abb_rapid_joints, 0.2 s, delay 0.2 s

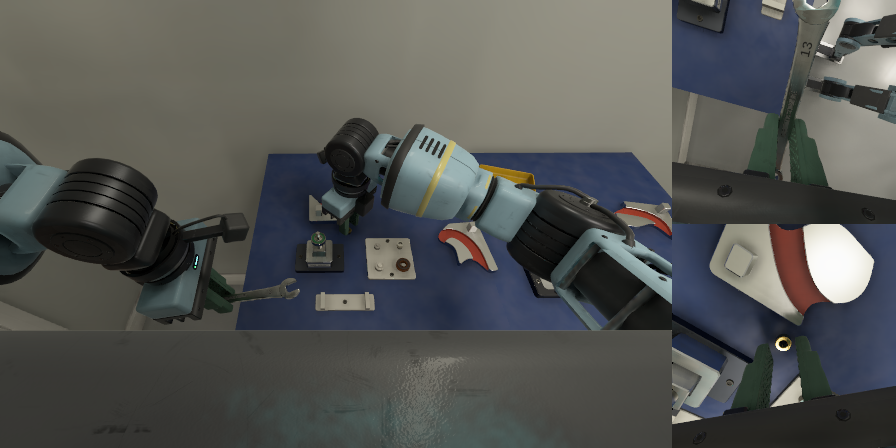R joints 76 11 -75 77 62 -93 13, 492 -27 29, 0 0 -100, 75 -66 0, 23. L joints 104 55 -99 143 83 -73 3, 278 160 143, 1 -21 -98, -100 -7 0, 12. Torso joints 497. Base. Head 0 54. Camera 115 0 551, 59 0 -81, 0 -100 0
T_ROB_R: MoveAbsJ [75.8,10.6,-74.6,76.5,62.0,-93.1,12.8], vmax, fine, tool0;
T_ROB_R: g_MoveTo 23.0;
T_ROB_L: MoveAbsJ [103.8,55.0,-98.9,143.4,83.3,-72.8,2.6], vmax, fine, tool0;
T_ROB_L: g_MoveTo 12.3;
Set_torso [496.6];
Set_base [0.0,0.0,0.0];
Set_head [0.0,54.1];

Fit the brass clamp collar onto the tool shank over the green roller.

T_ROB_R: MoveAbsJ [75.5,10.5,-74.8,76.4,61.7,-92.7,12.8], vmax, fine, tool0;
T_ROB_L: MoveAbsJ [103.8,55.0,-98.9,143.4,83.3,-72.8,2.5], vmax, fine, tool0;
T_ROB_L: g_MoveTo 0.0;
Set_head [0.0,54.0];
